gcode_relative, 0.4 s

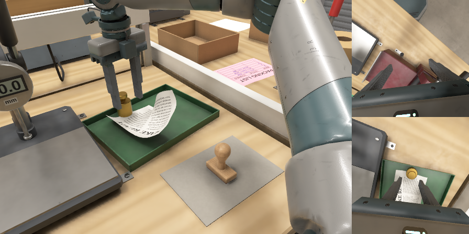R 448 -678 63, -1 0 -100, -55 -83 1, 59. L 678 -79 245, 0 0 -100, 0 100 0, 128. Camera 214 -121 409, 16 -81 -57, -98 -17 -3

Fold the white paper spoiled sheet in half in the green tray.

T1 G91 G1 X11.5 Y-8.0 Z-24.3 A0.4 B0.1 C-0.9 S59.4
